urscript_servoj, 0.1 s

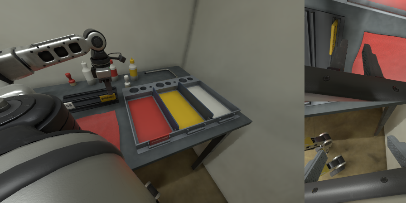R joints 83 66 -56 123 109 -82 -9, 378 -172 1046, 20 51 -84, 93 -36 0, 110. L joints 88 106 -79 118 95 -99 -16, 266 475 936, -2 1 -100, -47 -88 0, 27. Torso joints 345. Base. Head 42 42. Camera 102 56 1225, 55 50 -67, 67 -74 0
servoj([1.4559, 1.1587, -0.9711, 2.1382, 1.9102, -1.4372, -0.1635]) # right
rq_move(0) # right
servoj([1.5332, 1.8478, -1.3774, 2.0527, 1.6502, -1.7288, -0.2836]) # left
rq_move(192) # left
set_torso([0.345])
set_base([0.000, 0.000, 0.0000])
set_head([0.7328, 0.7328])

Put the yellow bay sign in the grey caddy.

servoj([1.5054, 1.8772, -1.4013, 1.9344, 1.6237, -1.6727, -0.4338]) # left
rq_move(194) # left
set_base([0.000, 0.000, 0.0001])
